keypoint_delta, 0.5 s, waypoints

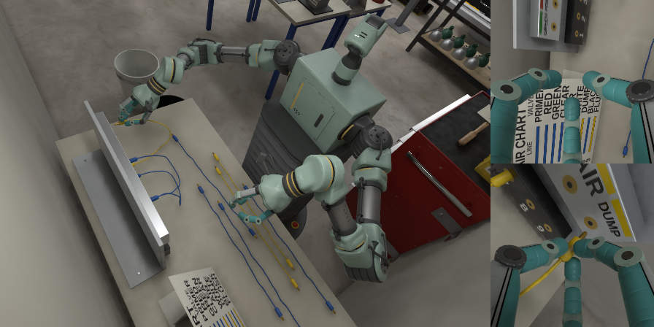R -256 819 660, -61 67 -42, -77 -37 53, 10, tips 0 -14 146, 9 5 144, -13 8 146. L 124 677 307, -63 77 -5, 31 32 89, 26, tips 0 21 146, 18 -10 147, -18 -11 147. Base. Camera 1018, 17 83 54, 98 -20 0

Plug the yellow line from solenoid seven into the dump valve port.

R486492489506512514521521502t500503499i500500500m503497499 L500500500499498496502501504t500500500i500500499m499500499 B500500500
